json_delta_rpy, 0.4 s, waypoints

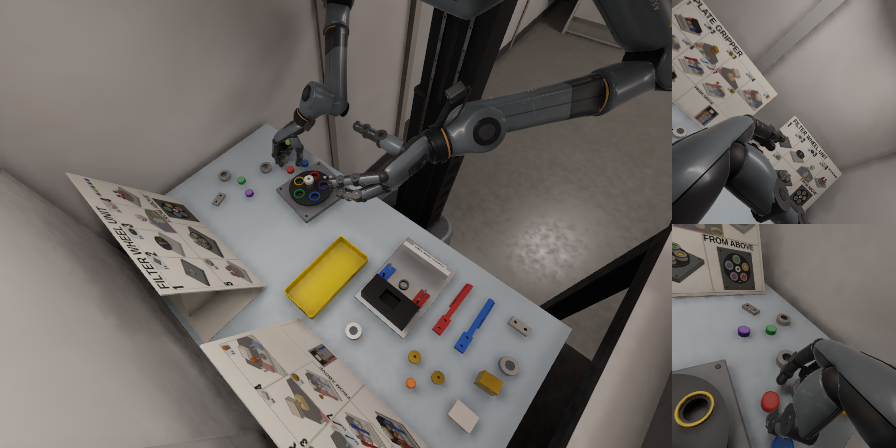R 429 -167 910, 20 23 -95, 65 -76 -5, 21, tips 17 20 123, 26 73 125, 6 44 75, -13 40 67. L 470 180 1231, 44 -89 -9, -84 -45 29, 96, tips 17 13 122, 29 -106 123, 6 -107 125, -18 -107 121. Camera 718 485 1643, -29 -44 -85, -77 64 -6

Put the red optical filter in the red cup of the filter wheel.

{"right": {"position": {"x": 4.2, "y": 3.5, "z": -19.9}, "grip": 0.23, "thumb": {"thumb_x": 0.1, "thumb_y": -0.2, "thumb_z": 0.0}, "index": {"index_x": -0.2, "index_y": 0.1, "index_z": 0.0}, "middle": {"middle_x": 0.0, "middle_y": 0.7, "middle_z": 0.2}, "ring": {"ring_x": 0.0, "ring_y": 0.0, "ring_z": 0.4}}, "left": {"position": {"x": 0.3, "y": 0.1, "z": -0.1}}}
